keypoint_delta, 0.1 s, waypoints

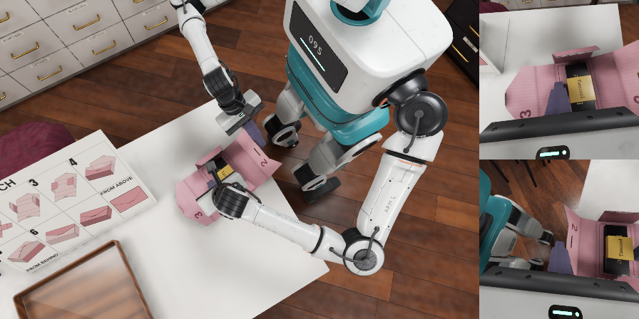R 35 911 338, 43 85 -30, -77 17 -61, 0. L -115 935 210, -29 89 36, 79 2 61, 0. Base. Camera 1793, -3 95 30, 100 3 0

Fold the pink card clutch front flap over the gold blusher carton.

R444466457501500500500500500 L500506501508500504501500499 B500500500
